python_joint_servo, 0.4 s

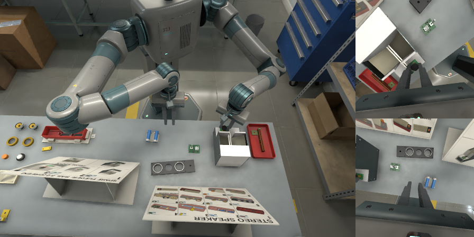R joints 95 47 -90 141 -93 95 -55, 434 -216 176, 14 -9 -99, -52 -85 0, 24. L joints 69 16 -67 101 74 -110 15, 562 19 110, -2 -1 -100, -89 -45 2, 25. Torso joints 669. Base. Camera 823 -392 919, -45 25 -86, 50 87 0
right.servo_j([1.663, 0.822, -1.575, 2.467, -1.623, 1.660, -0.956])
right.gripper.move(0.024)
left.servo_j([1.204, 0.279, -1.164, 1.769, 1.286, -1.915, 0.265])
left.gripper.move(0.025)
torso.move(0.669)
base.move(0.000, 0.000, 0.000)

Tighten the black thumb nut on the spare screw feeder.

right.gripper.move(0.023)
left.servo_j([1.252, 0.297, -1.231, 1.770, 1.328, -1.855, -0.467])
left.gripper.move(0.022)
